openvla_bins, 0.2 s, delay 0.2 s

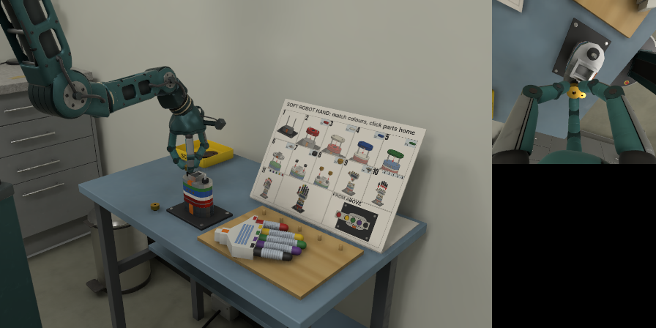R -148 2 1206, 1 93 37, -75 26 -62, 17, tips 0 -16 151, 14 8 152, -16 9 151. Base. Camera 590, -1 -93 -38

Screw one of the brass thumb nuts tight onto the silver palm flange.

128 129 128 129 202 157 4 128 131 126 124 126 126 131 126 125 128 128 128
